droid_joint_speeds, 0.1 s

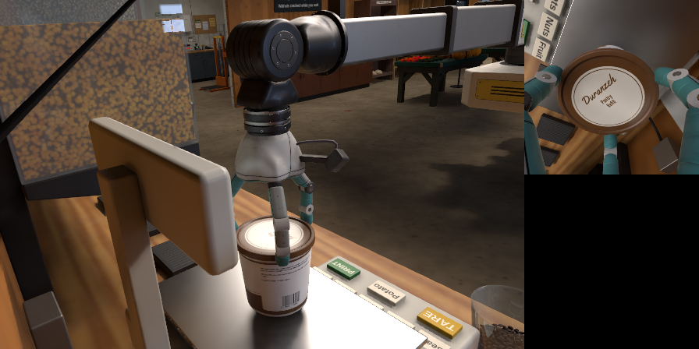R joints -91 246 253 0 -89 0, 29 943 254, 0 2 -100, -2 100 2, 110, tips 0 -67 147, 53 29 147, -54 29 147. Torso joints 920. Camera -351 1235 526, 75 -56 -36, -61 -79 -6

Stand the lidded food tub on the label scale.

[0.00, 0.000, 0.000, 0.00, 0.00, 0.00, 0.33, 0.000, 0.000, 0.000, 0.000, 0.000, 0.000, 0.000, 0.000, 0.000, 0.000]
